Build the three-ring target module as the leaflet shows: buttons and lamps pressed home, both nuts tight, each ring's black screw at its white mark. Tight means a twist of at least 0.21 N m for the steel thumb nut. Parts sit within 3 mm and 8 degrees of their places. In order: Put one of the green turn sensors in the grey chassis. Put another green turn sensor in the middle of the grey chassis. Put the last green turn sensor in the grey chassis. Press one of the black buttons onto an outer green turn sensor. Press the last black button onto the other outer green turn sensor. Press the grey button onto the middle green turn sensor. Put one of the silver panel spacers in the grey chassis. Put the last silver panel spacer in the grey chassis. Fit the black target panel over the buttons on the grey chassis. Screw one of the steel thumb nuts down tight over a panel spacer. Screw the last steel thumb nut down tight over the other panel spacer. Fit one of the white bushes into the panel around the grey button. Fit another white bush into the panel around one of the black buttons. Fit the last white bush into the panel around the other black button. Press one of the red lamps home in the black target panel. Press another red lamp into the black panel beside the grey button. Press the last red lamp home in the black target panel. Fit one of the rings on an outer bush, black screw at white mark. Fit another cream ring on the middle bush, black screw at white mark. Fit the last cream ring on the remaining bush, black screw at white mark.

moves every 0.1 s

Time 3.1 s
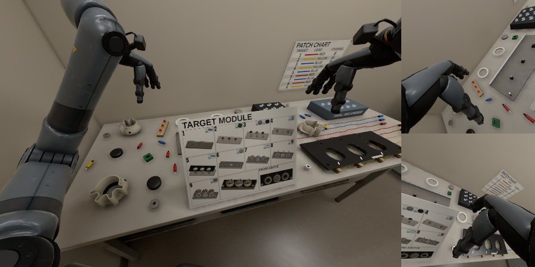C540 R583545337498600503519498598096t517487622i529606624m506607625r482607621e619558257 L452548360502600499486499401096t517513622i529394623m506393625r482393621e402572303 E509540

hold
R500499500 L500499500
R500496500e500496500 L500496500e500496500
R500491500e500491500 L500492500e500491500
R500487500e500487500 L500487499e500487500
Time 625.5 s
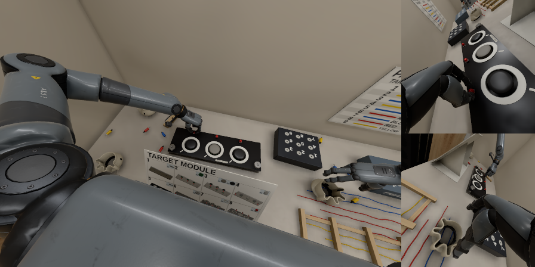C557 R634635275497600499408497540096t517487622i529602625m506607625r487540567e623539209 L488652348499600497400499501001t517467623i524445624m506455563r486457556e405551315 E517557

hold
L500500500
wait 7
L500499500t503487496i499511496
L501498500t501496499i500503499
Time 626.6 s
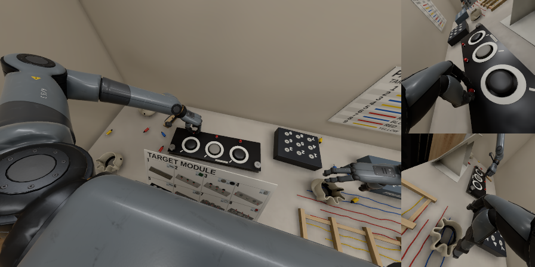C557 R634635275497600499408497540096t517487622i529602625m506607625r487540567e623539210 L488652349499600497400499501001t517467623i524445624m506455563r486457556e405551315 E517557

L501497500t500501500i500499500
L501497500t500501500i500499500
L501494501t500501500i500498500
L500492500t500502500i500498500
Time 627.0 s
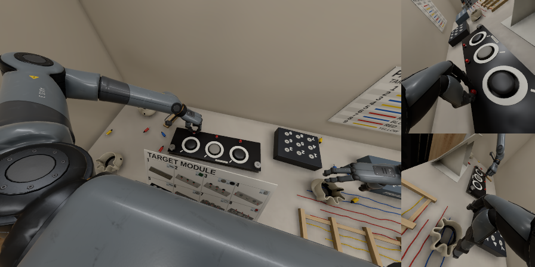C557 R634635275497600499408497540096t517487622i529602625m506607625r487540567e623539210 L489650349499600498400499501004t517469624i524442625m506455563r486457556e405550315 E517557

L499490499t500506500i501492500m500501502r500501502
L499490499t500509500i501489500m500500506r500502506
L499493500t500506500i501490500m500502507r500502507
Lm500501507r500502506
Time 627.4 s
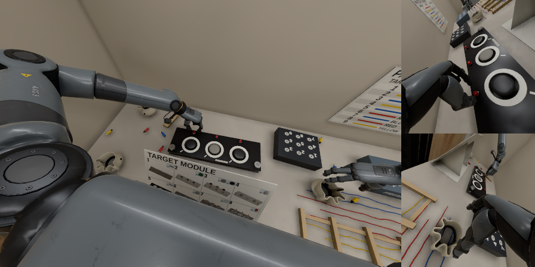C557 R634635275497600499408497540096t517487622i529602625m506607625r487540567e623539210 L488646349499600497400499501016t517477624i525432625m506457570r487459562e403548314 E517557

Lm500500506r500501505
hold
L499500501t500502500i500498500
L493498505500497500500t500508500i501492500
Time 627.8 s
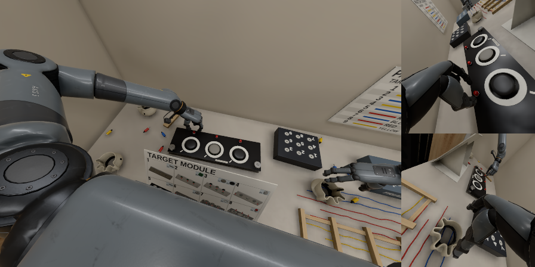C557 R634635275497600499408497540096t517487622i529602625m506607625r487540567e622539210 L488646349499600497400499500019t517478624i526429625m506456574r487460566e403548314 E517557

L486495511500494500500t500513500i501487500r500500501
L477492518500491500500t500517500i502483500
L470490523500488500500t500518500i502483500
L466490525500487500500t500517500i502482500e488490489
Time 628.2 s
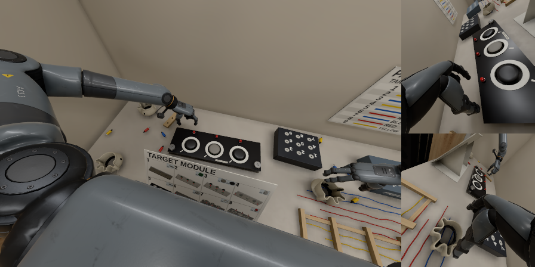C557 R634635275496600499408497540096t517487622i529602625m506607625r487540567e623539210 L477643358500600497401499485048t517498624i528409625m506456574r487460567e399546310 E517557

L466492525500487500500t500518498i501484499
L465493524501487500500i501488499
L464495522500487500500
L463496522500487500500
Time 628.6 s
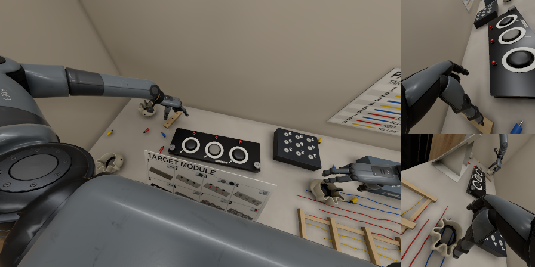C557 R634636275496600499408497540096t517487622i529602625m506607625r487540567e623540210 L463641367500600497405499468070t517512622i529395624m506456574r487460567e394544305 E517557

L463497522500488501500
L462499522500487501500
L464499522500487500500
L463499521500487500500e498498497
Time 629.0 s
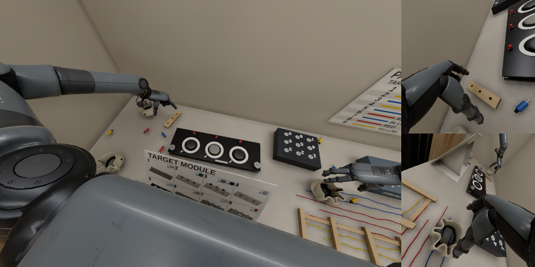C557 R634636275497600499408497540096t517487622i529602625m506607625r487540567e623539210 L445640377501600497415499448071t517512622i529394624m506456574r487460567e391544302 E517557

L463499522500487500500
L462499523501487500500
L462500522500487500500
L462500522500487501500
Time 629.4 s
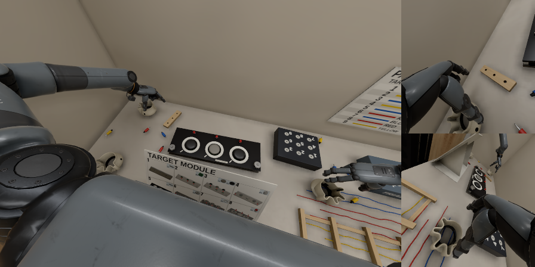C557 R634635275497600499408497540096t517487622i529602625m506607625r487540567e623539210 L428639387501600497427499431071t517512622i529394624m506456574r487460567e391544302 E517557

L464500521500488501500
L466501520500488500500e504504505
L469504518501489500500
L475509515501491501500
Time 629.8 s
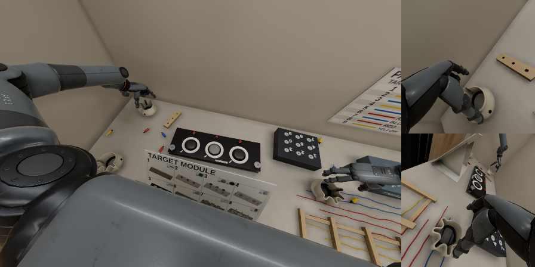C557 R634636275497600499408497540096t517487622i529602625m506607625r487540567e623539210 L416640395502600498439499421071t517512622i529394624m506456574r487460567e392547303 E517557

L481513510500493501500
L491513505
L497512501
L500507500
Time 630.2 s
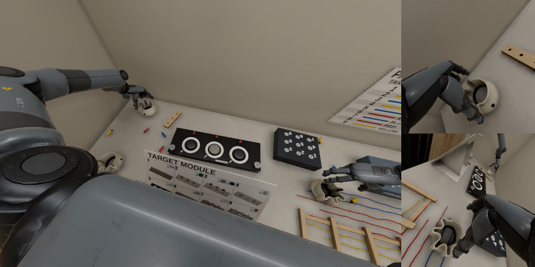C557 R634636275497600499408497540096t517487622i529602625m506607625r487540567e623539210 L410646398501600498444499417071t517512622i529394624m506456574r487460567e394552305 E517557

L500502500
hold
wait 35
L500501500
L500502500
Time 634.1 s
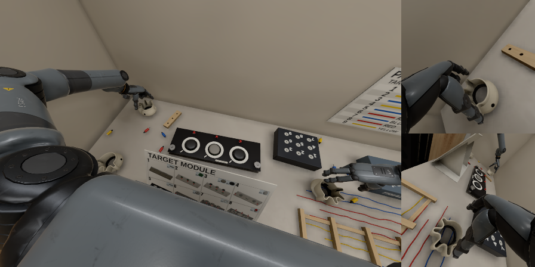C557 R634636275497600499408497540096t517487622i529602625m506607625r487540567e623539210 L410647398501600498444499417071t517512622i529394624m506456574r487460567e394552306 E517557

L500503500
L499504501
L499505501
L499505500500501499500
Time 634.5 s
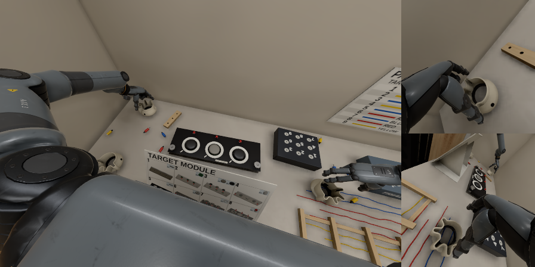C557 R634636275497600499408497540096t517487622i529602625m506607625r487540567e623539210 L410648398501600498444499417071t517512622i529394624m506456574r487460567e395554306 E517557

L500506500
L500506500
L500505500
L500505500
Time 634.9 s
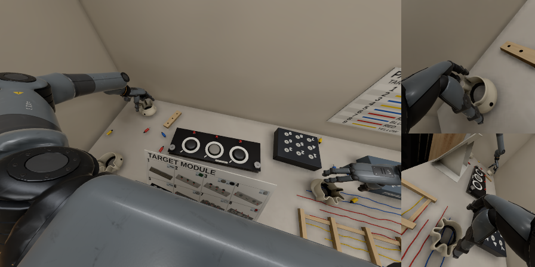C557 R634636275497600499408497540096t517487622i529602625m506607625r487540567e623539210 L410651398502600498443499418071t517512622i529394624m506456574r487460567e396556307 E517557

L500506500
L500506500
L500505500
L500505500
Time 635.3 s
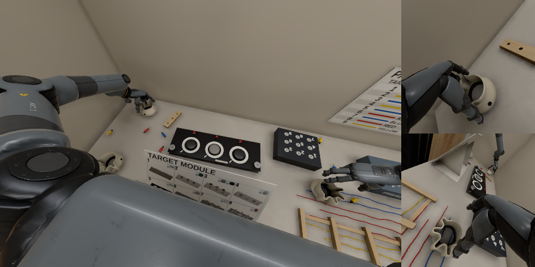C557 R634636275497600499408497540096t517487622i529602625m506607625r487540567e623539210 L410654398502600498443499418071t517512622i529394624m506456574r487460567e396558307 E517557

L500505500
L500505500
L500506500
L500506499
